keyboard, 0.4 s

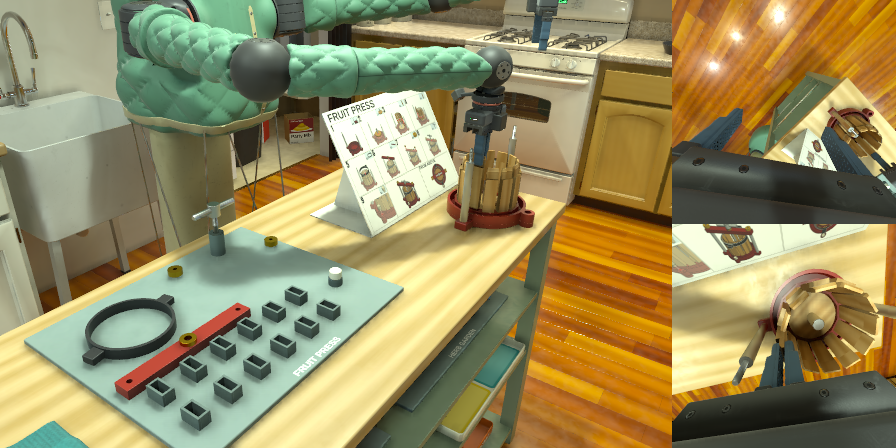R 333 454 1235, 0 100 0, 64 0 77, 5. L 554 252 1601, 0 100 0, -16 0 -99, 110. Base. Camera 615, 0 45 89, 100 0 0

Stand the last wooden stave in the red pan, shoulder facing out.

R> d1 f7 x5
